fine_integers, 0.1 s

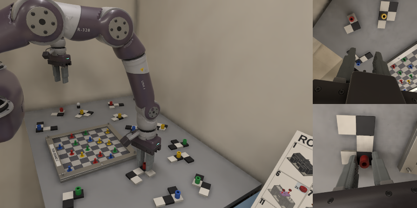R 484 -197 23, 0 0 -100, -34 94 0, 29. L 333 348 202, 0 0 -100, 57 -82 0, 36. Base. Camera 132 -739 533, 53 75 -39, 83 -55 7
48418,-19655,2279,-5426,30903,-67,2860,33293,34812,20237,29951,9464,54,3618,0,0,0

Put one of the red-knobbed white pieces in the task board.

48442,-19665,2282,-5328,30933,-69,0,33317,34825,20222,29949,9463,48,3618,-2,-2,2
